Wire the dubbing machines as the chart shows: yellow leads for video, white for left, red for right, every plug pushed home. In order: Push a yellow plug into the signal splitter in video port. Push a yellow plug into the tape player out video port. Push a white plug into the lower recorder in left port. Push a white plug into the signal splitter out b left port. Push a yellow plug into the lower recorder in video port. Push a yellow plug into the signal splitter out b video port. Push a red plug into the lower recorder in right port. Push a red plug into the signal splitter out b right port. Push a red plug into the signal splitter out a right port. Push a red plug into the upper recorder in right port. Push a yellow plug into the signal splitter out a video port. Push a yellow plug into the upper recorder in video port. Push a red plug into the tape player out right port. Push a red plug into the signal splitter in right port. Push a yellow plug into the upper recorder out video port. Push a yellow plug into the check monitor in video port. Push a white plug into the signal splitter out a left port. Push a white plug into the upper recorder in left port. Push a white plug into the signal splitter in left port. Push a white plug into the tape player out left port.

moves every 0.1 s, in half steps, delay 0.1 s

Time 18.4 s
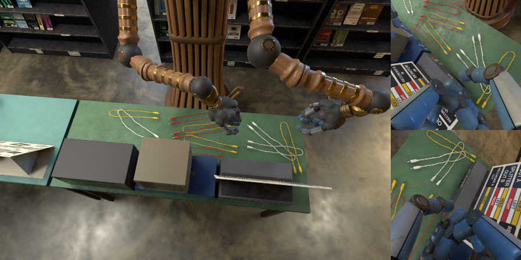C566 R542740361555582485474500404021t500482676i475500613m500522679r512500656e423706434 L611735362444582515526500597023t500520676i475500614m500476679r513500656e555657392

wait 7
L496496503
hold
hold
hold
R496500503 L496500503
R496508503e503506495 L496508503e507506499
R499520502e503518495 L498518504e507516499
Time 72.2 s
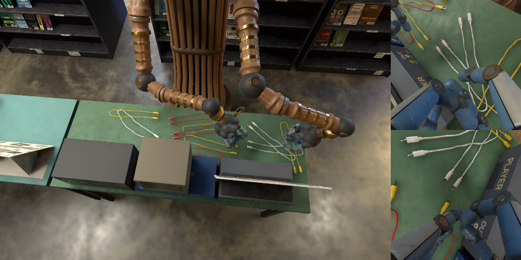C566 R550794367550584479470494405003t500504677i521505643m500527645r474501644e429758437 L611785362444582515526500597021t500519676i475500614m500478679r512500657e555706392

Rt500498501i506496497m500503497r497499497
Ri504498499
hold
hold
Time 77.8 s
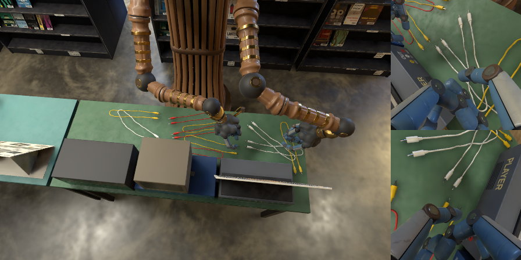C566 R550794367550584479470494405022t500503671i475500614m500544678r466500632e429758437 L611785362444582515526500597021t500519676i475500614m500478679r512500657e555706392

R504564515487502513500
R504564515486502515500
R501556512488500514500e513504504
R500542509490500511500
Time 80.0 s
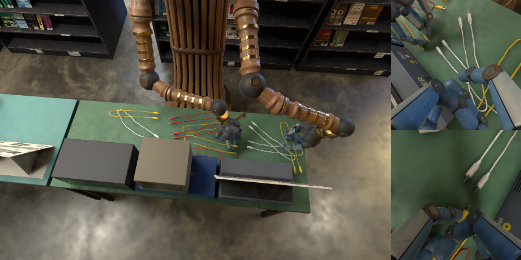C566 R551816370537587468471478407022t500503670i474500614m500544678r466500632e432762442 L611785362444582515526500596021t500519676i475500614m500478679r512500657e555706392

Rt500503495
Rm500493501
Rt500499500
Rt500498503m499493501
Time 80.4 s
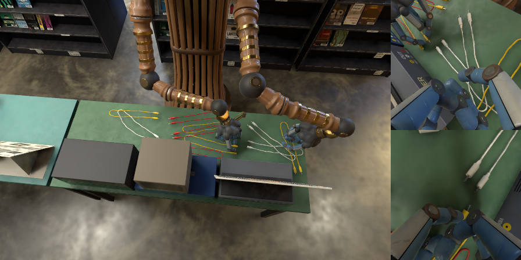C566 R551816370537587468472478407018t500506666i474500614m500543679r466500632e433762442 L611785362444582515526500597021t500519676i475500614m500478679r512500657e555706392

Rt500497504m498493501
Rm497493501
Rm496493501
Rt500500501m495493501
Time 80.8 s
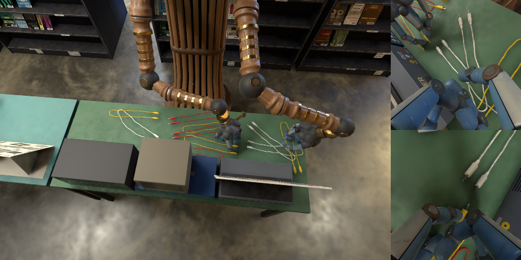C566 R551816370537587467471477407016t500503670i474500614m501539681r466500632e432762442 L611785362444582515526500596021t500519676i475500614m500478679r512500657e555706392

Rm495492500
Rm495491499
hold
hold
Rm495492498
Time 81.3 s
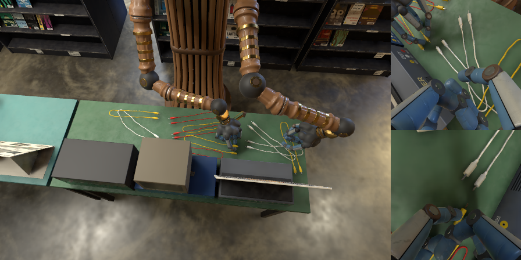C566 R551815369537587466471476407014t500503671i474500614m500536683r466500632e432762442 L611785362444582515526500597021t500519676i475500614m500478679r512500657e555706392

hold
Rm495500501
Rm495505501
Rm495509501
Rm496510500
Rm496510500
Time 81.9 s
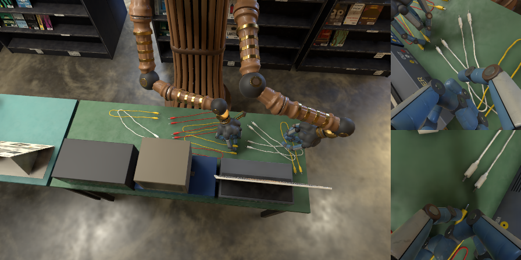C566 R551815370537587467471477407017t500503671i474500614m500540683r466500632e432763442 L611785362444582515526500597021t500519676i475500614m500478679r512500657e556706392

Rm497511501
Rm497511503
Rm497504503
Rm497496502
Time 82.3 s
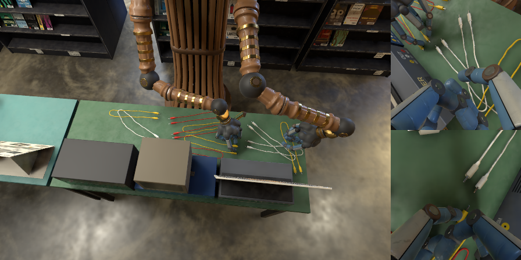C566 R551816370537587467472477407024t500503671i474500614m500547683r466500632e433763442 L611785362444582515526500597021t500519676i475500614m500478679r512500657e556706392

Rm497493501
Rm497492500
Rm496489499
Rm496488498
Rm495487496
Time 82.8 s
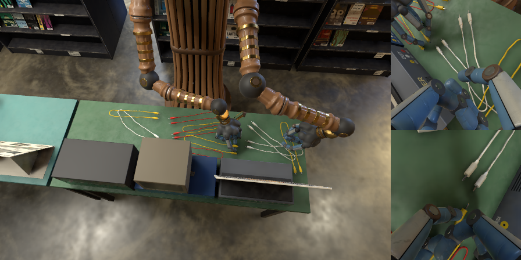C566 R551815370537587466471476407020t500503671i474500614m501543685r466500632e432762442 L611785362444582515526500596021t500519676i475500614m500478679r512500657e555706392

R501508507499502502500m495490496
R501506507495504502500m494494497
Rm494498497
R498502504500502500500m494502498
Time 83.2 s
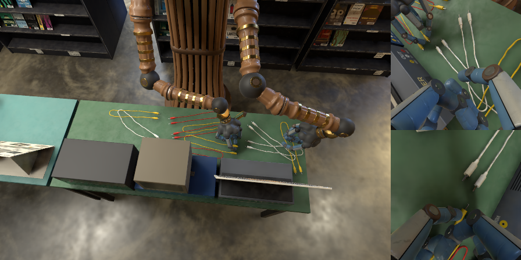C566 R551816370536586463470473409015t500503671i474500614m500538683r466500632e433763443 L611785362444582515526500597021t500519676i475500614m500478679r512500657e555706392

Rm495505500
Rm497509503
Rm501495499
Rm502487497
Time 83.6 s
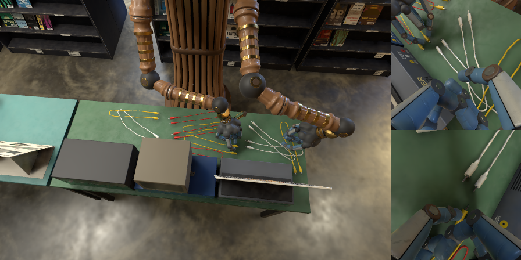C566 R551816370535586463469473409019t500503671i474500614m497541682r466500632e433764443 L611785362444582515526500597021t500519676i475500614m500478679r512500657e555706392

hold
Rm501491497
Rm500494498
Rm500494498
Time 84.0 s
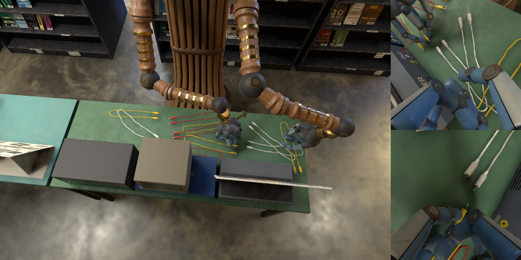C566 R551816370535586463469473409007t500503671i474500614m501530679r466500632e433763443 L611785362444582515526500596021t500519676i475500614m500478679r512500657e555706392

Rm500494498
Rt500501499
Rt500503496m500496499
Rt500502496
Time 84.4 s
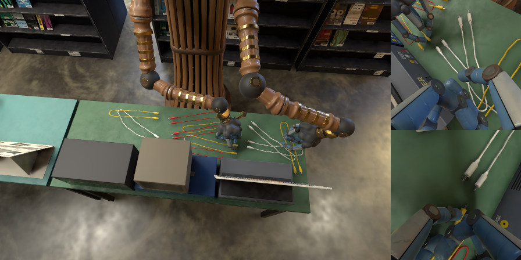C566 R551816370535586463469473409005t500503670i474500614m501527678r466500632e433763443 L611785362444582515526500597021t500519676i475500614m500478679r512500657e555706392

hold
Rt500503495
Rt500505495
Rt500505495
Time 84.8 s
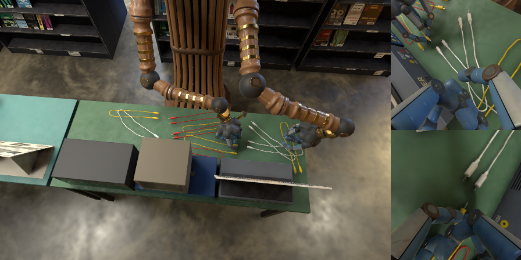C566 R551816370535586463469473409002t500505666i474500614m502527679r466500632e433763443 L611785362444582515526500597021t500519676i475500614m500478679r512500657e555706392

Rt500505498
Rt500502502
Rt500498506
Rt500492510
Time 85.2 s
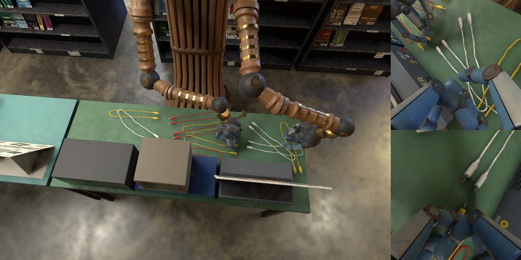C566 R551816370535586463469473409000t500511663i474500614m502528679r466500632e433763443 L611785362444582515526500597021t500519676i475500614m500478679r512500657e555706392

Rt500486512
Rt500481512m500507499
Rt500484507
Rt500490503m499507499
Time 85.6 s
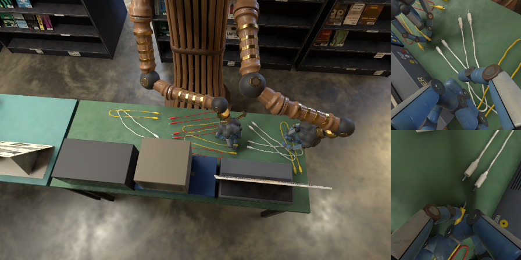C566 R551816370535586463469473409009t500500673i474500614m502529678r466500632e433763443 L611785362444582515526500597021t500519676i475500614m500478679r512500657e555706392

Rt500495500m500510501
Rt500503496m500511502
Rt500511491m500508502
Rt500518486
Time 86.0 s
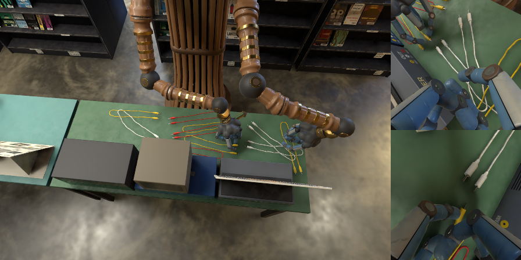C566 R551816370535586463469473409022t500499669i474500614m502541679r466500632e433763443 L611785362444582515526500597021t500519676i475500614m500478679r512500657e555706392

Rt500506498
R499498502t500496506
Rt500492510
Rt500493507
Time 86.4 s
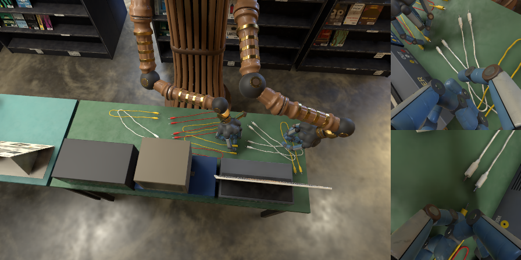C566 R551816370535586463469473409016t500507666i474500614m502543680r466500632e433763443 L611785362444582515526500597021t500519676i475500614m500478679r512500657e555706392

Rt500497503
Rt500499500
R497492501
R497476501503496499500
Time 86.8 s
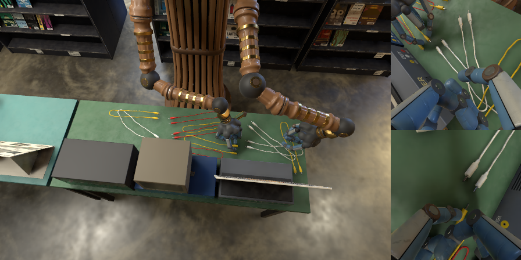C566 R551816370535586463469473409021t500503670i474500614m502543680r466500632e433763443 L611785362444582515526500597021t500519676i475500614m500478679r512500657e555706392

R498464499507492499500m499501500e495478470
R496468498513486500500m499501499
R494474495519480498500m499501499
R494480490520476496500
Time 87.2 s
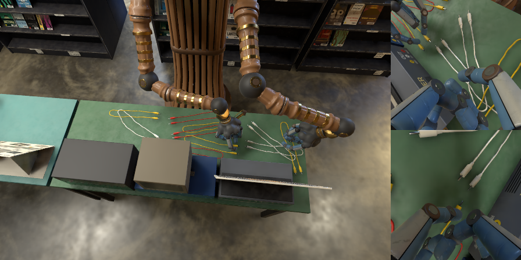C566 R551810370538588472477480405021t500503670i474500614m501543679r466500632e432760439 L611785362444582515526500597021t500519676i475500614m500478679r512500657e555706392

R493484487520476496500m499501500
R493488487519478498500
R493492487516482499500
R494494490514486498500
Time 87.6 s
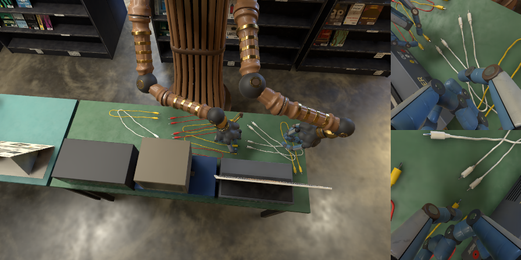C566 R550807367543590491493494400022t500503670i474500614m500544679r466500632e432753431 L611785362444582515526500597021t500519676i475500614m500478679r512500657e555706392

R493494492510490498500
hold
R497498501500498500500
hold
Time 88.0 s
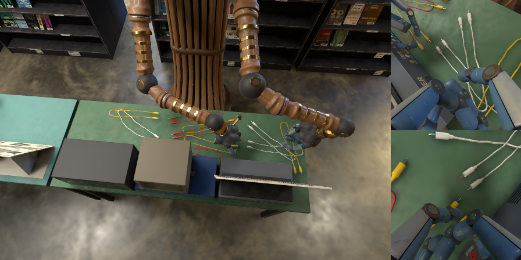C566 R549807366544590499499500400022t500503670i474500614m500544679r466500632e433750427 L611785362444582515526500597021t500519676i475500614m500478679r512500657e555706392

hold
Rt500486507m500493501
Rt500487504
Rt500487503m500493501
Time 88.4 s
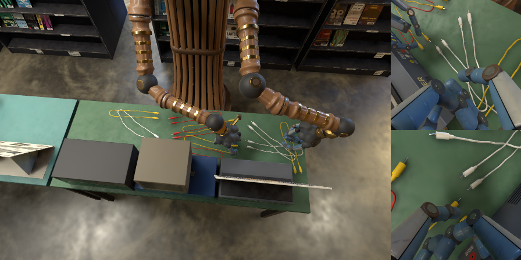C566 R549807366543590499499500400027t500495674i474500614m500541680r466500632e433750427 L611785362444582515526500597021t500519676i475500614m500478679r512500657e555706392

Rt500487503m500493501
Rt500489502m500492500
Rt500492501m500490499
Rt500497500m500491498
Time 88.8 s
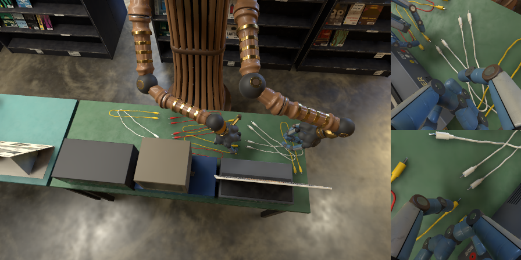C566 R549807366543590499499500400033t500480677i474500614m500532680r466500632e433750427 L611785362444582515526500597021t500519676i475500614m500478679r512500657e555706392

hold
hold
hold
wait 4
R501504503496508498500
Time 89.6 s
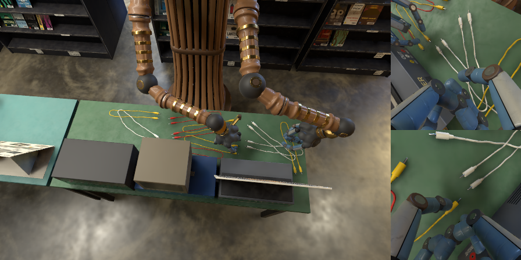C566 R549807366543590499499500400028t500478677i474500614m500525679r466500632e433750427 L611785362444582515526500597021t500519676i475500614m500478679r512500657e555706392

R503510504494516499500
R502520505493518501500e499514515
R500528504491518500500
R499526502
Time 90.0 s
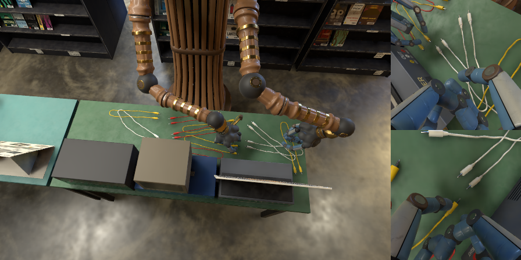C566 R550810366543590492490496401028t500478677i474500614m500525679r466500632e433752430 L611785362444582515526500596021t500519676i475500614m500478679r512500657e555706392

R499520502497504501500
R499510502
R498502504
Rt500501499
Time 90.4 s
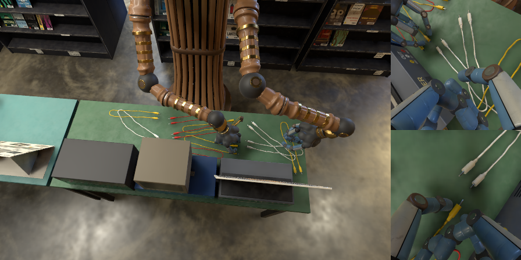C566 R550814366542590487485493401027t500479676i474500614m500525679r466500632e433755433 L611785362444582515526500597021t500519676i475500614m500478679r512500657e555706392

Rt500503497
Rt500504496
Rt500501499
Rt500509502
Rt500512500m500493500
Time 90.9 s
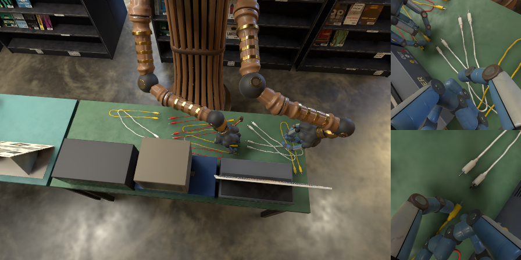C566 R550814366542590487485493401023t500482674i474500614m500525679r466500632e433755433 L611785362444582515526500597021t500519676i475500614m500478679r512500657e555706392

hold
Rt500503500
Rt500499502
Rt500498503
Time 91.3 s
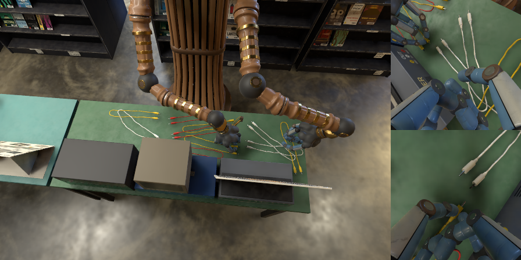C566 R550814366542590487485493401006t500493674i474500614m500519679r466500632e433755433 L611785362444582515526500597021t500519676i475500614m500478679r512500657e555706392

Rt500498502
Rt500500501
Rt500502498
Rt500504496m500497500
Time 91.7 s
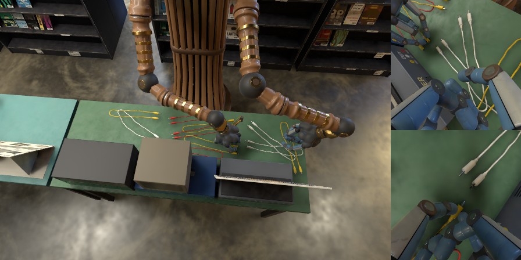C566 R550814366542590487485493401007t500491677i474500614m500518679r466500632e433755433 L611785362444582515526500597021t500519676i475500614m500478679r512500657e555706392

hold
Rt500503496
Rt500502497
Rt500501499
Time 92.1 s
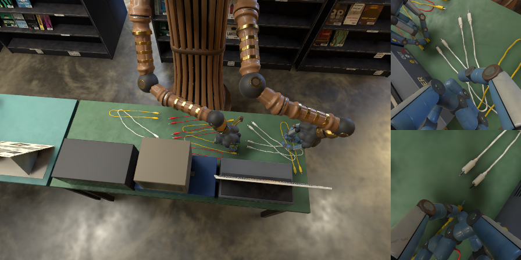C566 R550814366542590487485493401002t500495672i474500614m501517679r466500632e433755433 L611785362444582515526500597021t500519676i475500614m500478679r512500657e555706392

Rt500499502m499498499
Rt500497504
Rt500495506
R499494502t500494506
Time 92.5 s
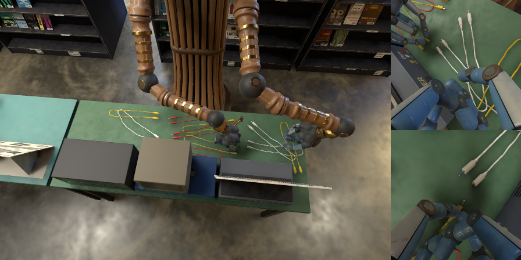C566 R550814366542590487485493401003t500494674i474500614m501516679r466500632e433755433 L611785362444582515526500597021t500519676i475500614m500478679r512500657e555706392

R497488501t500495505
R497484501t500499501
R499484502t500501499
R499486502t500502498
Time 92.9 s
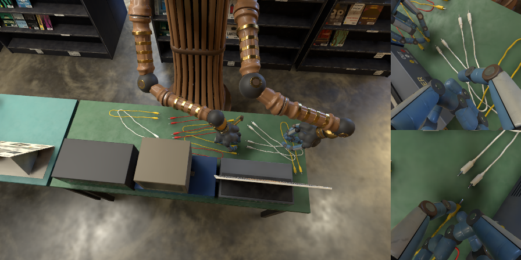C566 R550812366542590487485493401007t500489679i474500614m500515678r466500632e433754432 L611785362444582515526500597021t500519676i475500614m500478679r512500657e555706392

R499490502
R499494502t500501499
hold
hold
Rt500487503m500506500
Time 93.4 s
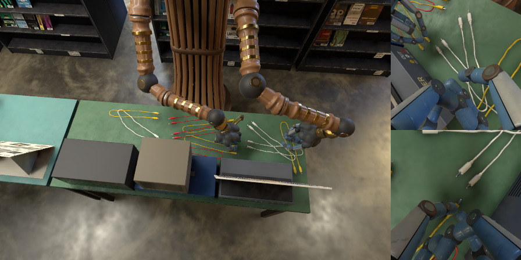C566 R550811366542590487485493401005t500491677i474500614m500515678r466500632e433754432 L611785362444582515526500597021t500519676i475500614m500478679r512500657e555706392

Rm500507500
Rt500487502m500508501
Rt500495499m500506501
Rt500499498
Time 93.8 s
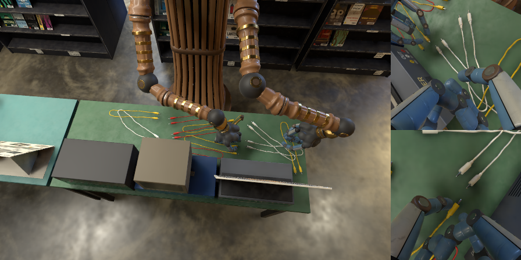C566 R550811366542590487485493401024t500478680i474500614m500521678r466500632e433754432 L611785362444582515526500597021t500519676i475500614m500478679r512500657e555706392

Rt500502497
hold
hold
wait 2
Rt500500501e514512512
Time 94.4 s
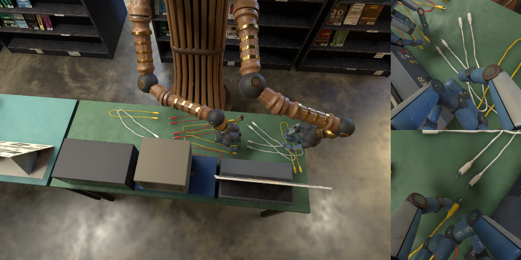C566 R550811366542590487485493401027t500478677i474500614m500525679r466500632e433754432 L611785362444582515526500597021t500519676i475500614m500478679r512500657e555706392

Re524522523
R500498504e527522527
Re528520525
Re528518525
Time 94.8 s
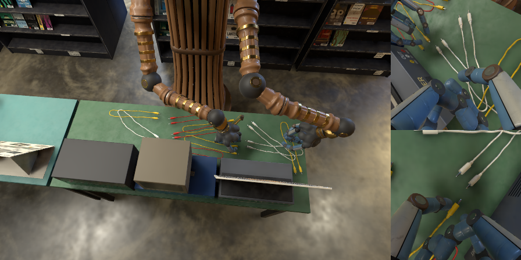C566 R550810366542590488485494401027t500478678i474500614m500525679r466500632e436758436 L611785362444582515526500597021t500519676i475500614m500478679r512500657e555706392

Re527516522
R499498502e528514521
R496494503e524512519
R491474504
